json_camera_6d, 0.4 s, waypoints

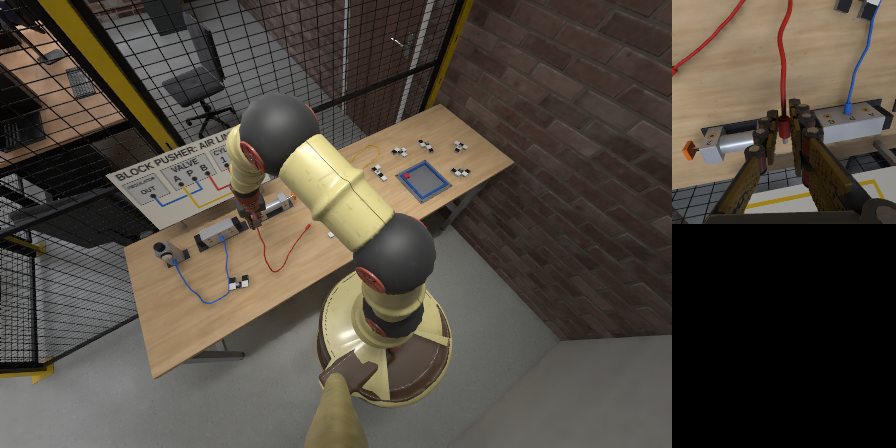R -320 -7 960, -19 39 90, -87 35 -34, 13. Base. Camera 1035, 0 -47 -88
{"arm": {"position": [-0.320, -0.007, 0.960], "rotation": [0.444, 0.854, -0.270, -0.875, 0.348, -0.337], "gripper": 0.013}, "base": [0.000, 0.000, 0.000]}

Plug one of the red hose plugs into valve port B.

{"arm": {"position": [-0.406, 0.094, 1.025], "rotation": [0.496, 0.833, -0.247, -0.844, 0.394, -0.364], "gripper": 0.006}, "base": [0.000, 0.000, 0.000]}
